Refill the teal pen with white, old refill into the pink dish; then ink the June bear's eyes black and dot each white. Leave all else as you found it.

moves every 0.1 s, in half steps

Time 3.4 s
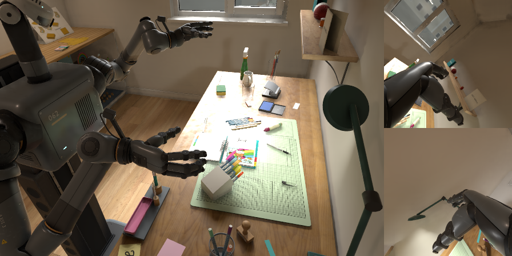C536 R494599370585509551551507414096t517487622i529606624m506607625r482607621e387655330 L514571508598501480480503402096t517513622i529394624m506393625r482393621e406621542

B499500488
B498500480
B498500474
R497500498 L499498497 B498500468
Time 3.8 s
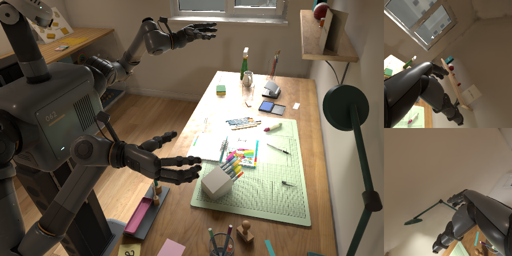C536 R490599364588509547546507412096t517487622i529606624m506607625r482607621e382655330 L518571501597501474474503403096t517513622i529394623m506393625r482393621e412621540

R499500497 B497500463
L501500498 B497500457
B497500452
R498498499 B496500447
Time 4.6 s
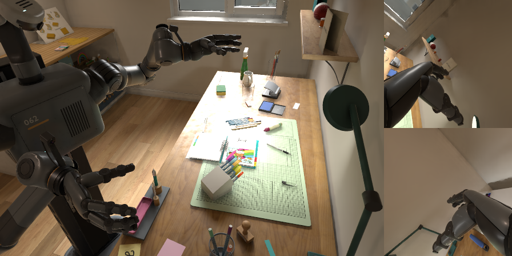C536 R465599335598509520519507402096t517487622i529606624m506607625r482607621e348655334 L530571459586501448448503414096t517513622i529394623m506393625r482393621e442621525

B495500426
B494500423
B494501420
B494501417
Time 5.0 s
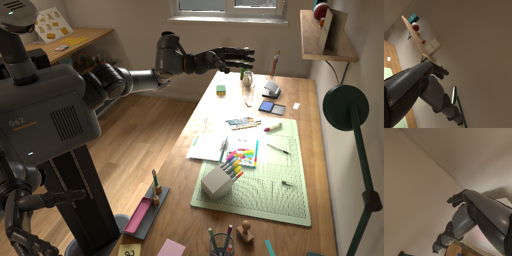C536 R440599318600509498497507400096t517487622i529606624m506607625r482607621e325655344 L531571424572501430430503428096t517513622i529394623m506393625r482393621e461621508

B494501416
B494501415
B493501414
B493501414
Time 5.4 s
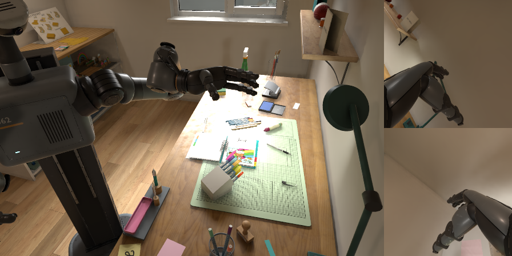C536 R404599306595509470469507405096t517487622i529606624m506607625r482607621e303655360 L521571382549501413413503451096t517513622i529394623m506393625r482393621e476621485

B494501414
B494501415
B494501416
B494501418
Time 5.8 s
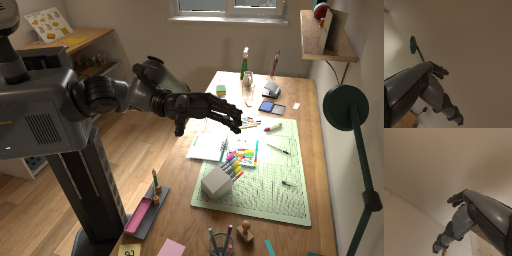C536 R374599304586509449449507415096t517487622i529606624m506607625r482607621e286655382 L505571351528501404404503472096t517513622i529394623m506393625r482393621e485621458

B494501420
B494501423
B495501426
R500500500 B495501430
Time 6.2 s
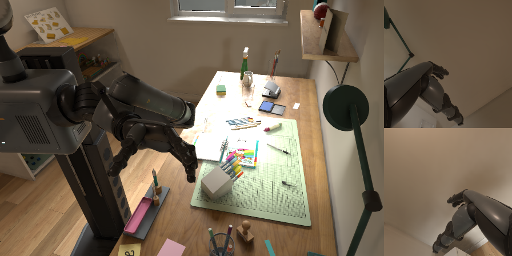C536 R342599309571509430430507429096t517487622i529606623m506607625r482607621e276655405 L481571323505501400400503495096t517513622i529394623m506393625r482393621e487621433

B495501434
B495501438
B496501443
B497501447
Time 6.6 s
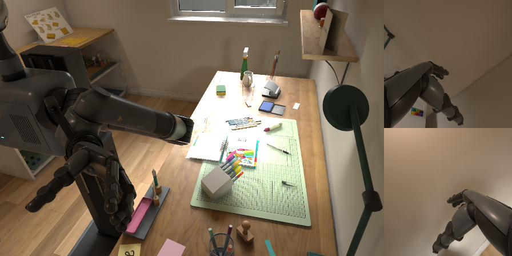C536 R315599320554509416416507446096t517487622i529606624m506607625r482607621e272655426 L453571304483501401402503517096t517513622i529394623m506393625r482393621e484621412

L502500501 B497501452
R501500498 B497501457
B497501463
B498500470
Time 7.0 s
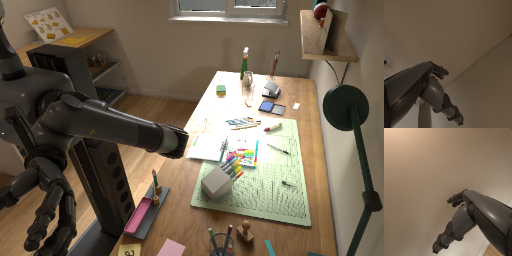C536 R299599329542509410409507458096t517487622i529606623m506607625r482607621e271655440 L435571295470501405405503530096t517513622i529394623m506393625r482393621e480621399

R503500499 B498500476
L503500499 B499500481
B500500486
hold
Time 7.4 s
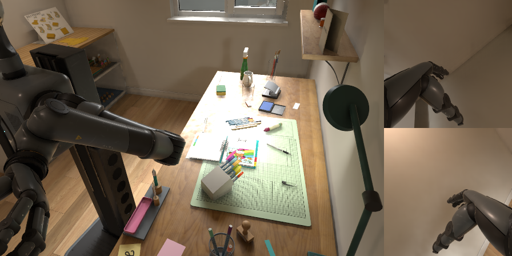C536 R293599334537509408407507464096t517487622i529606624m506607625r482607621e271655446 L427571292464501407407503536096t517513622i529394623m506393625r482393621e477621393

B497500498
L502500501 B489500500
B478500501
B467500503
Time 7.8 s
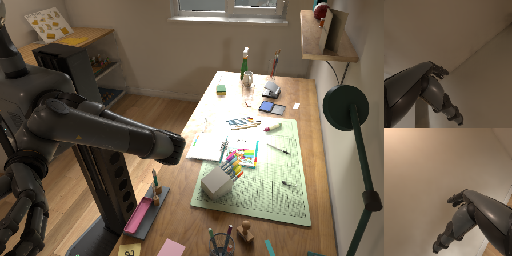C536 R294600338536509407407508465096t517487622i529606623m506607625r482607621e274655451 L427571294463502407407503537096t517513622i529394623m506393625r482393621e479621396

B457500505
B449500505
B442500504
B437500504
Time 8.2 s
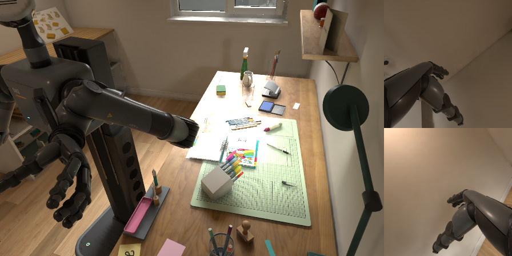C536 R306599357536509407407507464096t517487622i529606623m506607625r482607621e284655469 L439571314464501407407503536096t517513622i529394623m506393625r482393621e490621415

B435499503
B434499503
B435499502
B438500500
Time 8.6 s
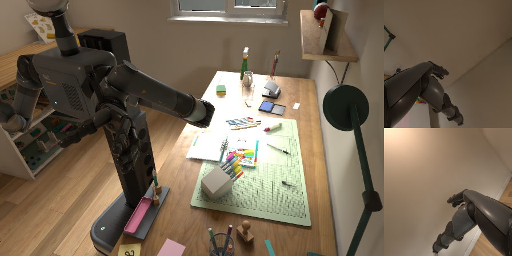C536 R321599382537509408407507464096t517487622i529606623m506607625r482607621e298655493 L454571340464501407407503536096t517513622i529394623m506393625r482393621e504621441

B443500500
B449500500
B457499501
B467499501
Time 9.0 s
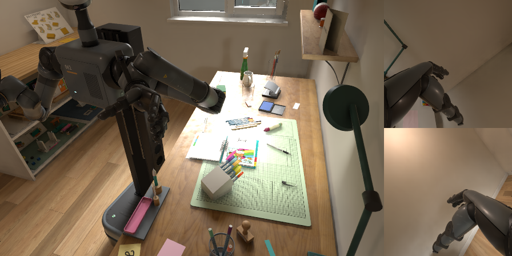C536 R332599402537509408407507463096t517487622i529606623m506607625r482607621e309655513 L466570360464501407407503536096t517513622i529394623m506393625r482393621e515621461

R499502495 B477500499
B488500497
B497500501
B500500511
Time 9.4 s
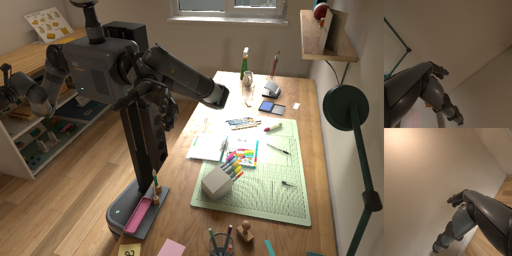C536 R335599407537509408407507463096t517487622i529606623m506607625r482607621e313655518 L469571366465501406407503535096t517513622i529394623m506393625r482393621e518621466

B499500522
B497500535
R507496504 L507498507 B496499545
B495499554
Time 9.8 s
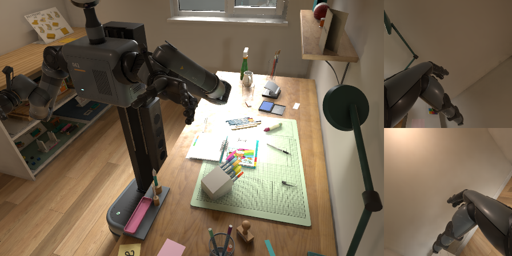C536 R346599401546509412411507455096t517487622i529606623m506607625r482607621e313655510 L483571372474501404404503526096t517513622i529394623m506393625r482393621e523621478

L502500501e502494504 B494499561
Le504492505 B493499568
R502500501 B493499574
L502498504 B493499577
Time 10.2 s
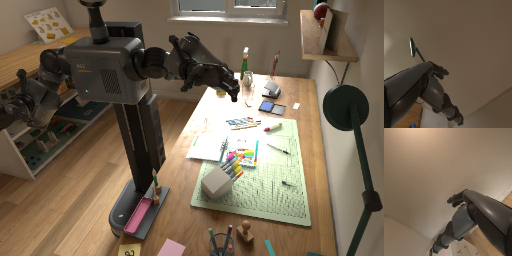C536 R368599393560509421420508440096t517487622i529606623m506607625r482607621e318655493 L508571389491501400401503509096t517513622i529394623m506393625r482393621e530620505

B493499578
B493499578
R498500499 B493499577
B493499574
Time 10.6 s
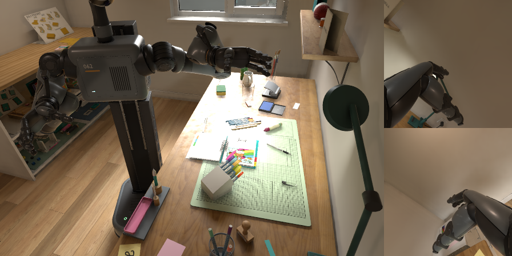C536 R403599390579509439439507421096t517487622i529606623m506607625r482607621e327655474 L539571423517501401402503483096t517513622i529394623m506393625r482393621e530620536

B493499569
B494499562
B495499554
R497500498 B496499545
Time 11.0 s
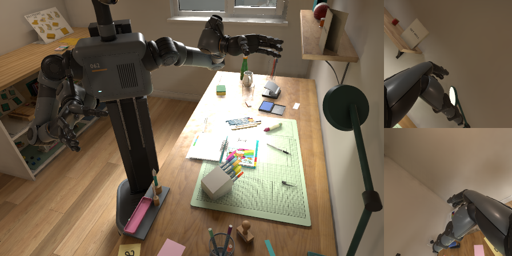C536 R428599394589509456455507411096t517487622i529606623m506607625r482607621e337655462 L555571452536501407407503464096t517513622i529394623m506393625r482393621e525620561

L498500496 B497499535
B498499524
L499500497 B499499513
R496500500 L498500496e502506492
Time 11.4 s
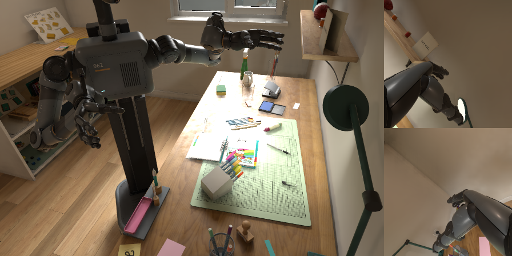C536 R438599396592509463462507408096t517487622i529606623m506607625r482607621e342655457 L560571465543501410410503457096t517513622i529394623m506393625r482393621e521620571

hold
hold
hold
hold
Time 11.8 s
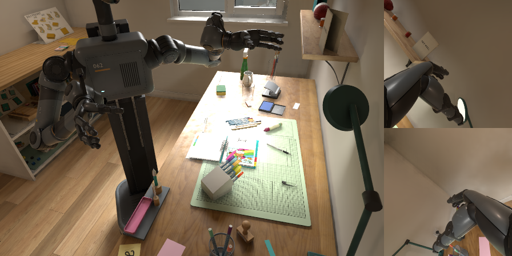C536 R438599396592509463462507408096t517487622i529606623m506607625r482607621e342655457 L560571464543501410410503457096t517513622i529394623m506393625r482393621e522621570

B500500500
Rr500499500
Rr502482501
Rr504452490
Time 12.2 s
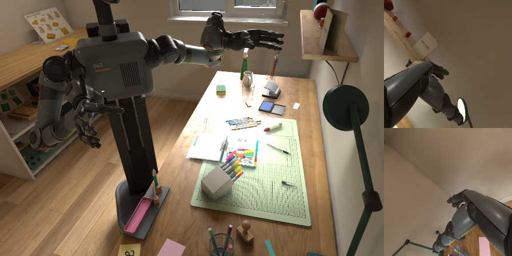C536 R438599396592509463462507408096t517487622i529606623m506607625r483601622e342655457 L560571464543501410410503457096t517513622i529394623m506393625r482393621e522621570

Rr505439462
Rr503458451
Rr501484463
Rr500497481
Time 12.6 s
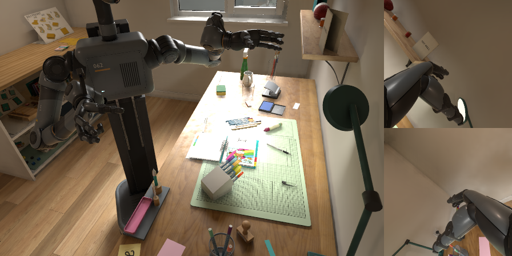C536 R438599396592509463462507408096t517487622i529606623m506607625r487541575e342655457 L560571464543501410410503457096t517513622i529394623m506393625r482393621e522621570

Rr500500492
Rr500500496
Lr500501500
Lr502518501
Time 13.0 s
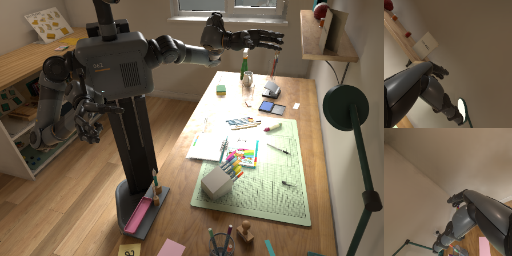C536 R438599396592509463462507408096t517487622i529606623m506607625r487541567e342655457 L560571464543501410410503457096t517513622i529394623m506393625r482393621e522621570

Lr504547491
Lr505562462
Lr503544447
hold
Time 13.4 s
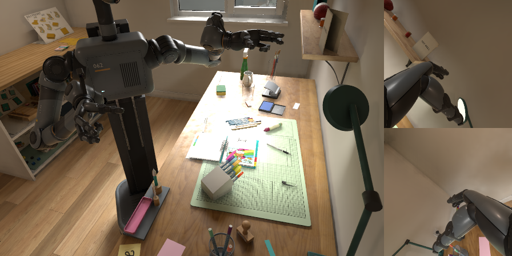C536 R438599396592509463462507408096t517487622i529606623m506607625r487541567e342655457 L560571464543501410410503457096t517513622i529394623m506393625r487453597e522621570

hold
Lr500500495
hold
L498504499
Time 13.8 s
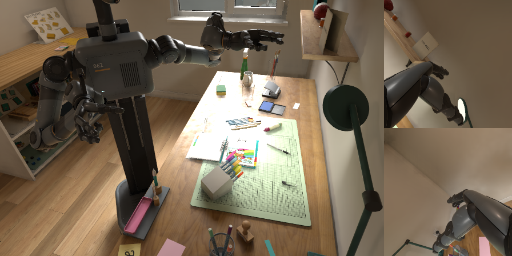C536 R438599396592509463462507408096t517487622i529606623m506607625r487541567e342655457 L560571464543501410410503457096t517513622i529394623m506393625r487460567e522621570

L499514495501502505500
L497528489502506513500
L493542484502510520500
L486558480503512525500
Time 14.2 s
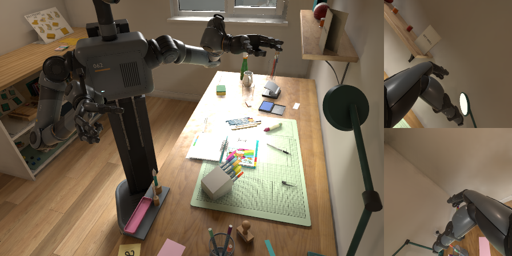C536 R438599396592509463462507408096t517487622i529606623m506607625r487541567e342655457 L559577462539506408408496461096t517513622i529394623m506393625r487460567e521622570

L480572476505514534500
L472586473506516541500
L463598473507518546500
L449606471507520554500e490514505
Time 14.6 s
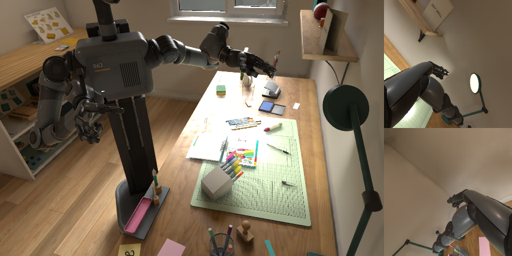C536 R438599396592509463462507408096t517487622i529606623m506607625r487541567e342655457 L553596456525518405409470471096t517513622i529394623m506393625r487460567e519625570

L437612473507522561500e488514504
L422612478508522568500e486518503
L404608484507524572500e482522503
L390602489508524580500e480524502
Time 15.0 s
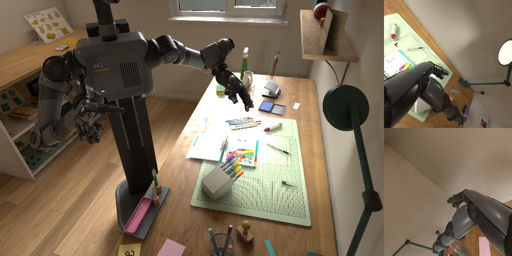C536 R438599396592509463462507408096t517487622i529606623m506607625r487541567e342655457 L535620451497528404431430482096t517513622i529394623m506393625r487460567e516629571

L377590495511524586500e480524502
L367574503512524592500e478524501
L360554511512522596500e476526502
L359532517513522602500e474526500
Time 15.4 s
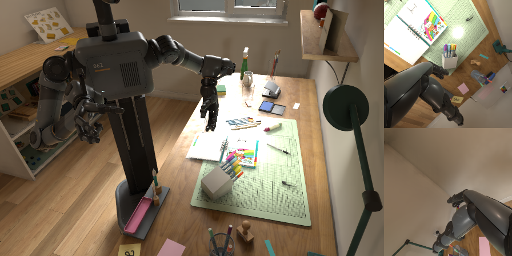C536 R438599396592509463462507408096t517487622i529606623m506607625r487541567e342655457 L505636452464521409488402482096t517513622i529394623m506393625r487460567e511635571

L364508520514522604500e472526499
L375486524514522607500e468526502
L390468527517522611500e468528499
L411452527518524612500e465530495
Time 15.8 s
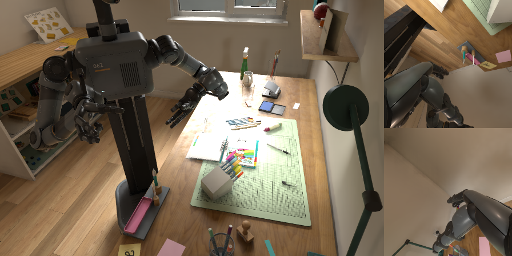C536 R438599396592509463462507408096t517487622i529606623m506607625r487541567e342655457 L477633457444492417558425468096t517513622i529394623m506393625r487460567e504641572

L435442526518524612500e463528496
L461440521519522615500e462526498
L485446517519522615500e459524498
L505454510519524615500e457524497
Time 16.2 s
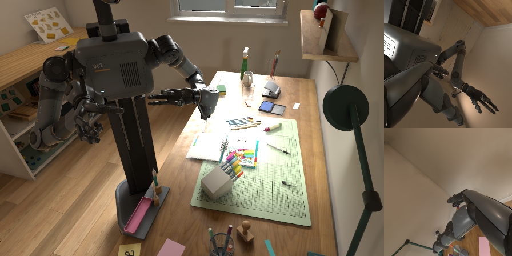C536 R438599396592509463462507408096t517487622i529606623m506607625r487541567e342655457 L468621462450462422586487451096t517513622i529394623m506393625r487460567e495646571

L523468505518524612500e458522496
L535488500518524609500e457520497
L541510494519524608500e455518496
L541530487517524606500e455516496
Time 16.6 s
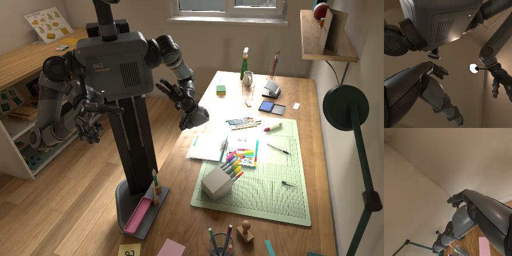C536 R438599396592509463462507408096t517487622i529606623m506607625r487541567e342655457 L476616462481442421547565441096t517513622i529394623m506393625r487460567e486650571

L535550484516522604500e457514497
L525568482517522599500e457512497
L511582481517522595500e459510498
L497592482516520589500e461508499
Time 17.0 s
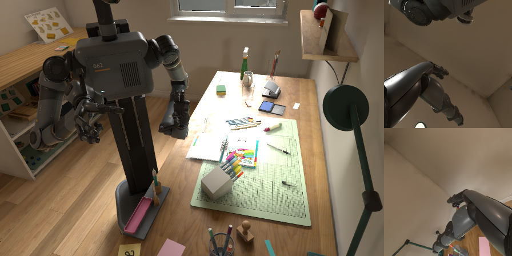C536 R438599396592509463462507408096t517487622i529606623m506607625r487541567e342655457 L482627459507447415486583447096t517513622i529394623m506393625r487460567e478653570

L482596484516518585500e462506498
L468596487515516579500e463502499
L456594492515514575500e468502499
L445588494515514568500e472502499
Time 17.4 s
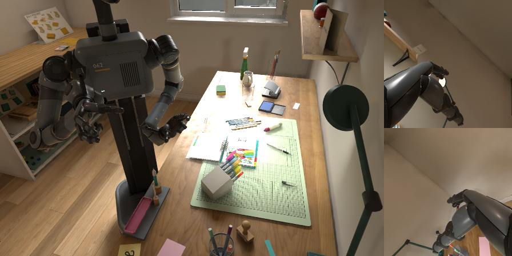C536 R438599396592509463462507408096t517487622i529606623m506607625r487541567e342655457 L477651455523469408427557462096t517513622i529394623m506393625r487460567e470654569

L438580497514514562500e472502499
L437570499513512555500e475500499
L438560502511510547500e479500499
L439552505510510541500e482498498
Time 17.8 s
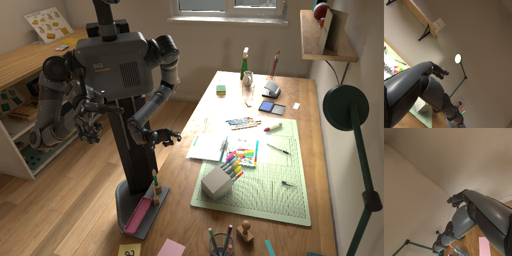C536 R438599396592509463462507408096t517487622i529606623m506607625r487541567e342655457 L463668455524487404407524473096t517513622i529394623m506393625r487460567e464655568

L445542506509508536500e487498499
L453532504508506529500e489500498
L463524503507506523500e493500500
L475516503505504515500e495498501
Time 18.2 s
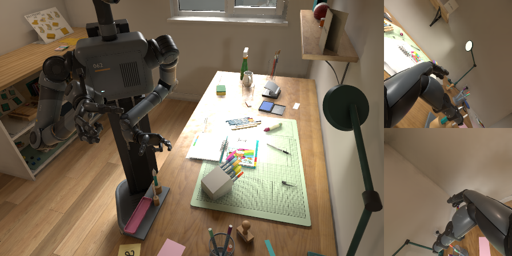C536 R438599396592509463462507408096t517487622i529606623m506607625r487541567e342655457 L453676455521497402402505478096t517513622i529394623m506393625r487460567e462655568

L486508503502502508500e497498501
L495502501
hold
hold
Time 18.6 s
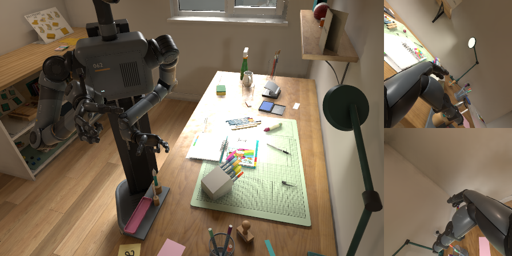C536 R438599396592509463462507408096t517487622i529606623m506607625r487541567e342655457 L451677456520500402402500480096t517513622i529394623m506393625r487460567e461654568

R505518510502492515500t500503501i500498501m500497500 L500518500t500497501i500502501m500503500
R513534522506484529500t500508502i499492501m500492500 L500536500t500492502i499508501m500508500
R515542525507480535500t500512502i499489501m500488500e522514511 L500544500t500488502i499511501m500512500
R516548528507476542500t500510501i499488500m500488500e589554550 L502550501t500490501i499512500m500512500
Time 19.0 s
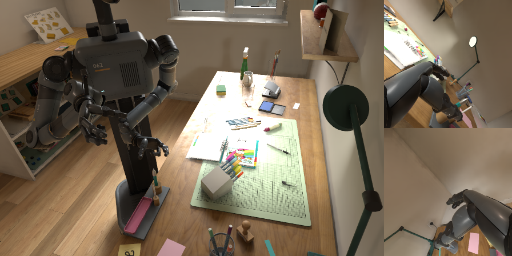C536 R440606400593526473471505405087t517495624i528597625m506599625r487541567e341655457 L450684456520500402402500480087t517505624i528402625m506401625r487460567e461656566

R521556534509472550500t500511500i499489500m500488500e589544538 L502558501t500489500i499511500m500512500
R528560538509470555500t500509499i499488500m500488500e540502489 L502544501t500491499i499512500m500512500
R528566538510468557500t500510500i499488500m500488500e508478453 L500520500t500491500i499512500m500512500
R525568536510468557500t500511500i499491500m500490500e507472443 Lt500489500i499511500m500512500
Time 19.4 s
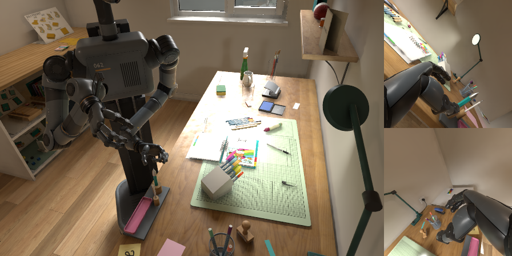C536 R444618408582557492488503401062t517506624i527584625m506585625r487541567e353658458 L451692456520499402402500480062t517494624i527416625m506415625r487460567e461658562

R526568537510468557500t500504500m500495500e517470442 Lt500489500i500505500m500505500
R531568542511468558500t500503500m500497500e527468444 Li500504500m500505500
R533570541511468558500t500503500i500499500 Lt500494499i500506499m500505499r500500499
R533572541512468557500t500499500 Lt500501500i500502500m500502500
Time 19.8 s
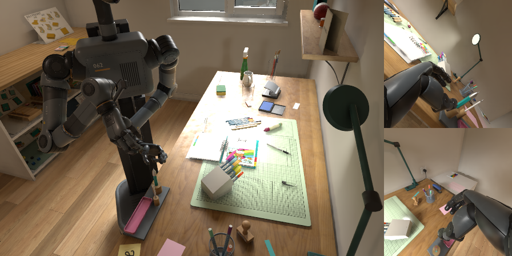C536 R450636419544588516513512401047t517514624i526578625m506578625r487541567e358652446 L451692456520500402402500480040t517482623i526425625m506425624r487460567e461658563

R533572541512468557500t500506499i500496499m500496499r500500499e550466456 Lt500496500i500503500m500502500
R532572540511468556500t500502500i500499500m500499500e540450442 Lt499500500i500498500m500499500
R530574535510470553500t500506500i500498500m500498500e531434434 Lm500499500
R520576524508478537500t500499500i500502500m500502500e512440446 Lt500501500i500498500r500500501
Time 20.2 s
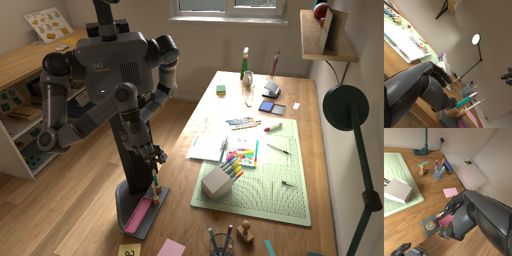C536 R455653428499596528527528408042t517517624i526576625m506576624r487541566e367641434 L451692456520500402402500480039t517481623i526426624m506425624r487460566e461658563

R511578513502490515500t500499500e488460467
R503558507e479480485
R498526503e487492494
hold
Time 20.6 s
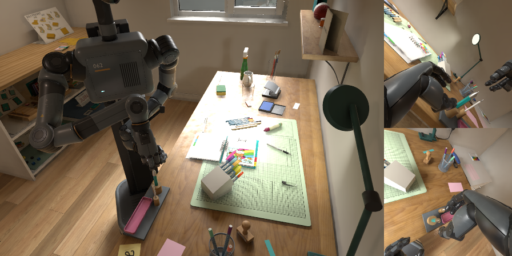C536 R455665430490595529529531409044t517517624i526577624m506577624r487541566e365635430 L451692456520500402402500480040t517481623i526425625m506425624r487460567e461658563

hold
hold
hold
hold
